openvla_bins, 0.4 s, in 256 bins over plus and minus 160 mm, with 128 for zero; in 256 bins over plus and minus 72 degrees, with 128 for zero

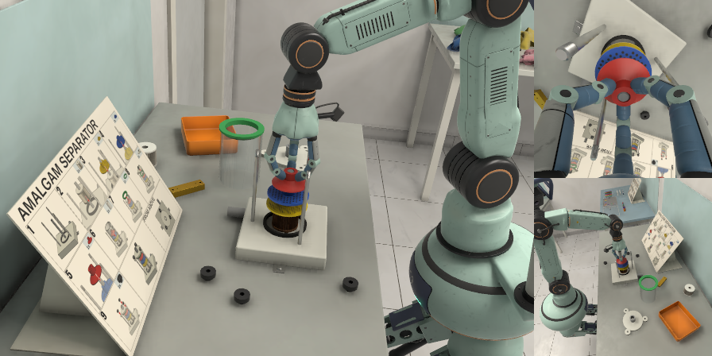R 47 -13 1059, -7 86 51, -11 50 -86, 21, tips 0 -18 146, 17 9 146, -16 10 146. Base. Camera 685, 7 -86 -51

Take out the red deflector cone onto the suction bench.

130 101 112 128 128 128 10 128 123 131 133 131 132 122 131 133 128 128 128
